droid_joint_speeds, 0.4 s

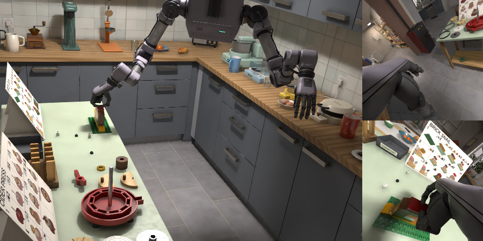R joints -14 26 102 -11 -80 81, 357 -503 949, 0 0 -100, 33 -94 0, 6, tips 15 30 108, 22 58 109, 5 44 74, -11 40 66, -27 37 59. L joints 31 27 97 27 -90 3, 593 425 1179, 0 0 -100, -100 0 0, 96, tips 15 12 123, 26 -105 124, 5 -106 125, -16 -106 122, -40 -102 103. Torso joints 794. Base. Camera 2134 123 1730, -91 -10 -40, -16 98 10

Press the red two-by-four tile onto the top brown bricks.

[0.01, -0.06, -0.13, -0.07, 0.12, 0.01, 0.99, 0.000, 0.005, 0.000, 0.000, 0.000, 0.000, 0.000, 0.000, 0.000, 0.000, 0.000, 0.000, 0.000, 0.000, 0.000, 0.00, 0.01, 0.00, 0.00, 0.00, 0.00, 0.00, 0.000, 0.000, 0.000, 0.000, 0.000, 0.000, 0.000, 0.000, 0.000, 0.000, 0.000, 0.000, 0.000, 0.000, 0.000, -0.001, 0.000, 0.000, 0.000]
